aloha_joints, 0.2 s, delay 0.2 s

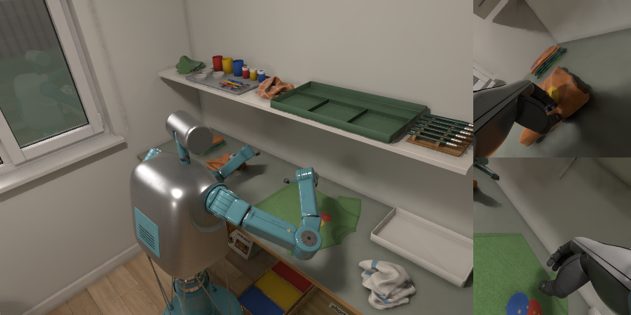R joints 50 65 -29 120 59 -65 24, 543 -294 953, 20 7 -98, 93 31 21, 33, tips 15 23 124, 21 70 125, 4 71 125. L joints 49 -10 -10 75 -53 -113 79, 575 257 818, 1 18 -98, -6 -98 -18, 1, tips 18 -42 121, 22 -58 125, 4 -58 124. Torso joints 227. Base. Camera -460 -955 1875, 56 64 -52, 71 -69 -9
[0.853, -0.171, -0.180, 1.309, -0.926, -1.974, 1.372, 0.01, 0.018, -0.042, 0.121, 0.022, -0.058, 0.125, 0.004, -0.058, 0.124, 0.874, 1.130, -0.498, 2.089, 1.038, -1.136, 0.423, 0.34, 0.015, 0.023, 0.124, 0.021, 0.070, 0.125, 0.004, 0.071, 0.125, 0.227, 0.000, 0.000, 0.000]

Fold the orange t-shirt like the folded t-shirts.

[0.856, -0.168, -0.183, 1.309, -0.929, -1.975, 1.368, 0.00, 0.021, -0.073, 0.103, 0.020, -0.033, 0.112, 0.004, -0.047, 0.119, 0.876, 1.129, -0.498, 2.088, 1.037, -1.138, 0.423, 0.34, 0.015, 0.023, 0.124, 0.021, 0.070, 0.126, 0.004, 0.071, 0.125, 0.227, 0.000, 0.000, 0.000]
